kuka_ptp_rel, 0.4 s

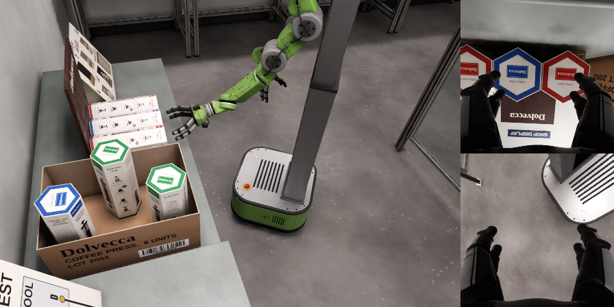R joints 26 -21 17 50 5 -77 -49, 125 -293 630, -39 -10 -92, 52 79 -31, 126, tips 18 -74 147, 18 74 147, -18 74 147, -18 -74 147. L joints 4 -31 52 20 35 46 -130, 459 343 807, 80 52 -30, -56 83 -3, 121, tips 18 69 147, 18 -68 147, -18 -66 147, -18 68 147. Torso joints 840. Base. Camera -63 1390 1821, 17 -68 -72, -96 -29 5

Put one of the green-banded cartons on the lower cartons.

R: PTP_REL {A1 -0.04, A2 0.05, A3 -0.02, A4 -0.05, A5 0.01, A6 -0.01, A7 0.04}
L: PTP_REL {A1 9.03, A2 -1.45, A3 -9.93, A4 11.71, A5 -27.90, A6 15.44, A7 25.94}
